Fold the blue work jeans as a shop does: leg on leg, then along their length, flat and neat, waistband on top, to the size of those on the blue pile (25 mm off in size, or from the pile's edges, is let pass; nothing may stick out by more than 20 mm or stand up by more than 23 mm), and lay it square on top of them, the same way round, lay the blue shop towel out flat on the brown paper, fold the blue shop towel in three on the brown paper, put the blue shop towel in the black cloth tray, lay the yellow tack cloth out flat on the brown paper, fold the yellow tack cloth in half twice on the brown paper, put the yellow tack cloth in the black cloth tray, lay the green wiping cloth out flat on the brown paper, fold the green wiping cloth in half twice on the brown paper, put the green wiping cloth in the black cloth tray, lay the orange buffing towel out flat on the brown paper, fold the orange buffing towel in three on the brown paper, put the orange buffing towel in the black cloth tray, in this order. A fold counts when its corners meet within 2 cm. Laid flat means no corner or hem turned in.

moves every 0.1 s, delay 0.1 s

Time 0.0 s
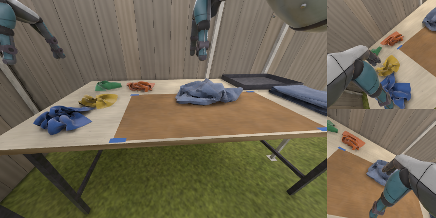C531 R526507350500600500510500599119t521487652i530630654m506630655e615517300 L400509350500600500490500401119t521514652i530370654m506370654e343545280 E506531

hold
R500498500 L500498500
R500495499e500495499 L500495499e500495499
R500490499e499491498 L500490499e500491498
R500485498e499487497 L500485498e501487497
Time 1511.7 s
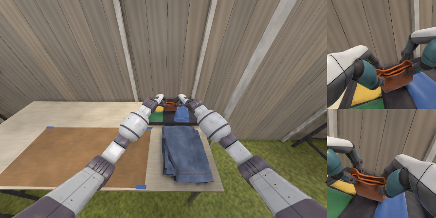C542 R526656438461585536501462592004t521548654i530571656m506572654e599632293 L502656439539585535499538408005t521452653i530427655m505427654e423639297 E500542

R500511492 L499512492
R500512491499500500500 L500512491
R500513491 L500512491499500500500
R500512491499500500500 L500512492
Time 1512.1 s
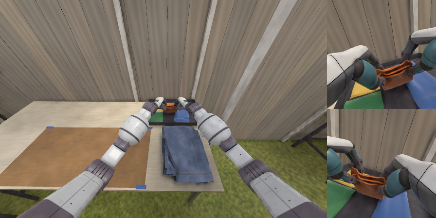C542 R525661435462586534501463593004t521548654i530571656m506572654e600634290 L502661435539586534499537407005t521452653i530427655m505427654e423642294 E500542

R500512492498500500500 L500512492499500500500
R501512492 L499512492498500500500
R500512492499500500500 L499512493
R500512492498500500500 L500513493498500500500
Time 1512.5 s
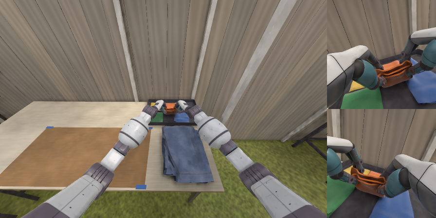C542 R526667431461586533502465594004t521548654i530571656m506572654e600636287 L502666432540586532499535406005t521452653i530427655m505427654e423644291 E500542

R500512493 L500513492
R500511493499500500500 L500511493499500500500
R500508495 L499508495
hold
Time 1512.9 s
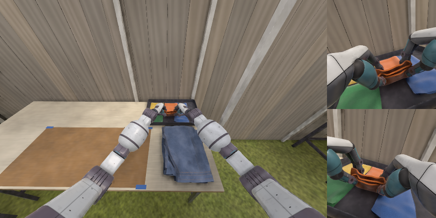C542 R525672427461587531502467594004t521548654i530571656m506572654e600638284 L502672428540587530499533406005t521453653i530427655m505427654e423646288 E500542

hold
hold
R501503497501499500500 L500503498501500500500
R501505495503499500500 L500505495503500500500
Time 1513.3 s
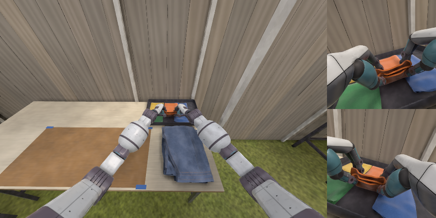C542 R525673427461587531502467594004t521548654i530571656m506572654e600638284 L502673428540587530499533406005t521453653i530427655m505427654e423646287 E500542

R500506493504500500500 L500507493504500500500
R499506493505500500500 L500505494505500500500
R500505494505500500500 L500505494505500500500
R500506494504500500500 L500506494505500500500
